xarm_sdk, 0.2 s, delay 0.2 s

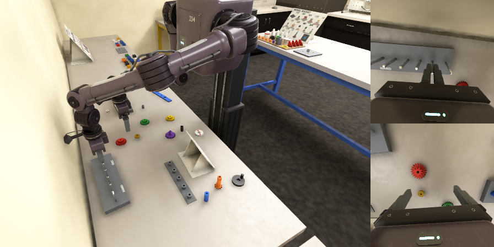R 424 -129 82, 0 0 -100, 0 -100 0, 110. L 575 46 68, 0 0 -100, 0 -100 0, 7. Base. Camera 574 739 699, -40 -69 -60, -87 50 0
right.set_servo_cartesian([424.3, -129.5, 81.6, 180.0, 0.1, 0.0])
right.set_gripper_position(850)
left.set_servo_cartesian([575.2, 45.9, 68.3, 179.8, -0.3, -0.2])
left.set_gripper_position(52)
base.move(0.0, 0.0, 0.0)

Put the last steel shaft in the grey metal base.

right.set_servo_cartesian([424.4, -129.2, 81.5, 180.0, 0.1, 0.0])
left.set_servo_cartesian([575.3, 46.1, 61.7, 179.9, -0.2, -0.1])
left.set_gripper_position(0)
base.move(0.1, 0.0, 0.0)
